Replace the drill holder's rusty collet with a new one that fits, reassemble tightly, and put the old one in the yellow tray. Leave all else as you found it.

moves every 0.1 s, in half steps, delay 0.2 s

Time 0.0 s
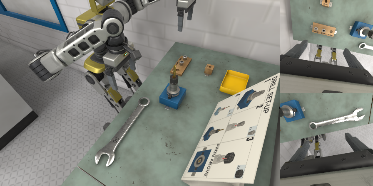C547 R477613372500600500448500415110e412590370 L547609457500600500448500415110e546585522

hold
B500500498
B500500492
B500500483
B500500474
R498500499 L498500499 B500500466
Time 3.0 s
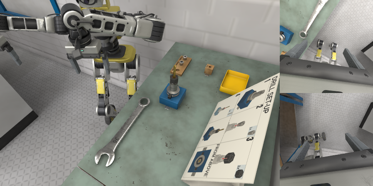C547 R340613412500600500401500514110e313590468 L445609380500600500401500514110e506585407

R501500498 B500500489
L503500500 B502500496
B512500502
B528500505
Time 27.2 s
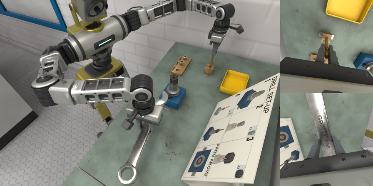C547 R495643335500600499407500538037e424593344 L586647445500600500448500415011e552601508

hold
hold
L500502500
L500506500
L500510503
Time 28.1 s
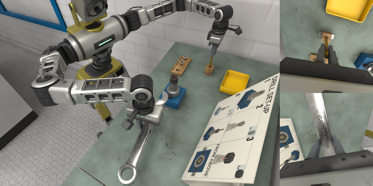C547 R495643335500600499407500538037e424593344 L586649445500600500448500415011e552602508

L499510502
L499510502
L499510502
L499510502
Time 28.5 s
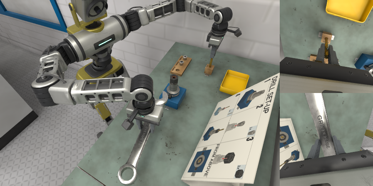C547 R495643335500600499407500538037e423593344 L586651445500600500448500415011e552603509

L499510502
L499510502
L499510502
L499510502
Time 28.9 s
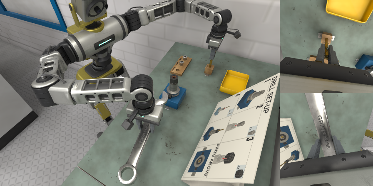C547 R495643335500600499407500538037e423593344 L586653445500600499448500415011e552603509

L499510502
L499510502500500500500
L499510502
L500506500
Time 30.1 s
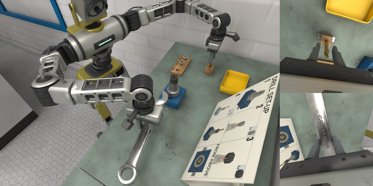C547 R495643335500600499407500538037e424593344 L586657445500600499448500415036e552604509

L500484500
L502466501
L502440501
L500424500500500500504
L494428498502500501500
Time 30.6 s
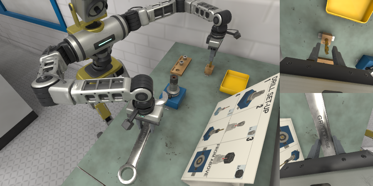C547 R495643335500600499407500538037e424593344 L586652445500600499448500415036e552604509

L490446494502502501506
L489468491500516500500
L486486488500532500507
L471492478500554500500
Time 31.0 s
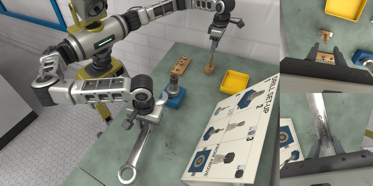C547 R495643335500600499407500538037e424593344 L584638444500600500444500417044e552600506

L454492464500574500505e503490484
L444492455500590500500e503486481
L439494451500600500500
L437494450500604500500
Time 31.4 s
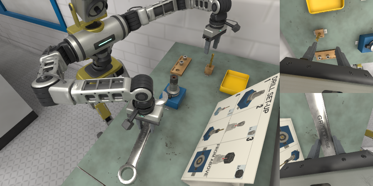C547 R495643335500600499407500538037e424593344 L577637438500600500415500447056e552599505

L437492450500602500500
L437492450500602500500e504488464
L437494450500602500500e503486459
L437492447500602500500e503488453
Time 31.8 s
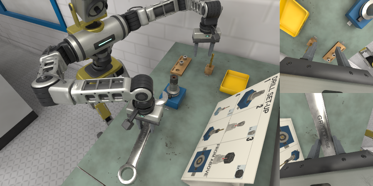C547 R495643335500600499407500538037e424593344 L562635426500600500404500529056e554596496

L436490446500604500500e502492444
L436492446500604500500e501494443
L436494446500602500500e498492443
L437492447499602502500e495492441
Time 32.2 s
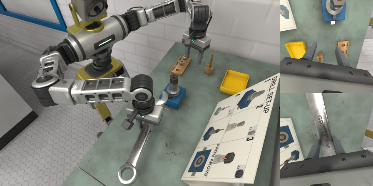C547 R495643335500600499407500538037e424593344 L549633415500600500451500587056e554594485

L437492450499602502500e494494442
L440492453500596500500e491494443
L445492457500588500500e488494443
L460494467500570500500
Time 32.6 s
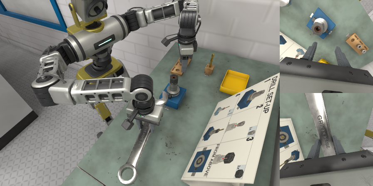C547 R495643335500600499407500538037e424593344 L535632404500600500523500597056e553593472

L475500479499552502500
L485512487499530502500
L488526490500514500500
L492542494
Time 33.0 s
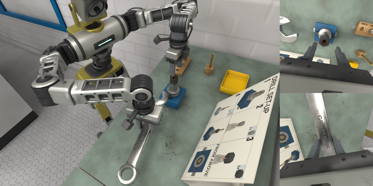C547 R495643335500600499407500538037e424593344 L529632398499600500559500580056e551593465

L497552497
L502546501
L500532503
L500516503
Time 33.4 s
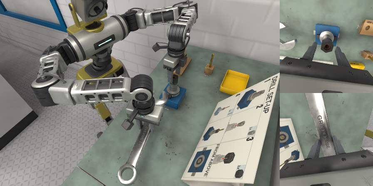C547 R495643335500600499407500538037e423593344 L528641397500600501561499579056e551597464

L499508502500500500470
hold
hold
L498500499
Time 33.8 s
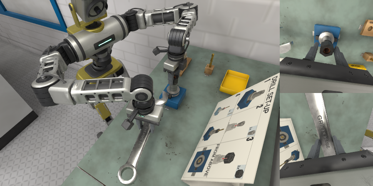C547 R495643335500600499407500538037e423593344 L528644398500600501561499579036e552599465

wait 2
L498500499497480500500e500494506
L498500499497458500500
L500500500500432500500
L500500500500410500500e499490502
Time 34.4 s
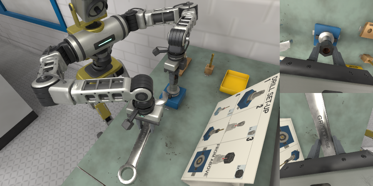C547 R495643335500600499407500538037e423593344 L528644398500600500549500587036e552598465

L500500500500394500500
L498500499500386500500
L498500499500382500500e497488500
L498500499500382500500
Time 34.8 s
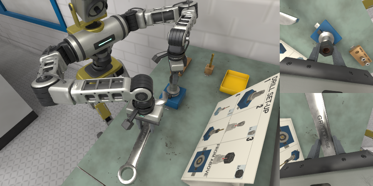C547 R495643335500600499407500538037e423593344 L528644398500600500477500597036e552597466

L498500499500382500500
L498500499500382500500e497486500
L498500499500382500500
L500500497500382500500
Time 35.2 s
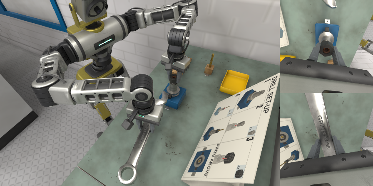C547 R495643335500600499407500538037e423593344 L528644398500600500411500546036e551594466

L500500497500382500500e496486499
L500500497500382500500
L500500497500382500500
L500500497498382499500e496484502
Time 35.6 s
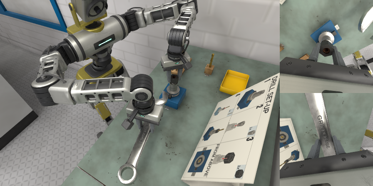C547 R495643335500600499407500538037e424593344 L528644398500600500408500462036e551591466

L500502497498382499500
L500502497500382500500
L501502498500382500500e494484500
L501502498500384500500
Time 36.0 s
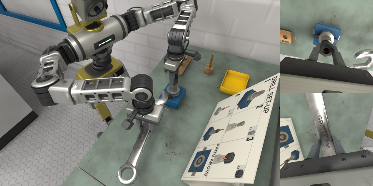C547 R495643335500600499407500538037e424593344 L528644398500600500459500409036e550589466

L501502498500396500500
L500502500500412500500
L500502500500436500500e494486498
L500500500500460500515
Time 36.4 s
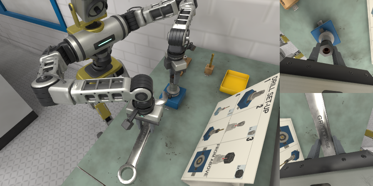C547 R495643335500600499407500538037e423593344 L528644398500600500543500410036e549586467

L500500500500486500500
L501500498501508498500
L500500500501540498500
L499500502500570500500
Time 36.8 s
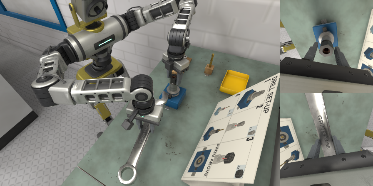C547 R495643335500600499407500538037e424593344 L528644398500600500556500417051e549584467

L500500503500596500500
L500498500500612500500e504512501
L500500500500618500500
L500500500500620500500
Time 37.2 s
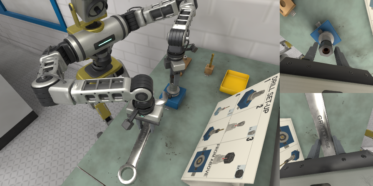C547 R495643335500600499407500538037e423593344 L528644398500600500494500400051e550587466

L502500501500620500500e506514502
L502500501500620500500
L499500502500620500500
L499500502500620500500e503512500
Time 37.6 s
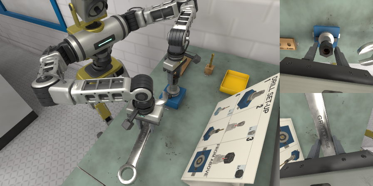C547 R495643335500600499407500538037e423593344 L528644398500600500426500433051e550590466

L499500502500620500500
L499498502500620500500
L500500500500622500500e501508496
L500500500500622500500
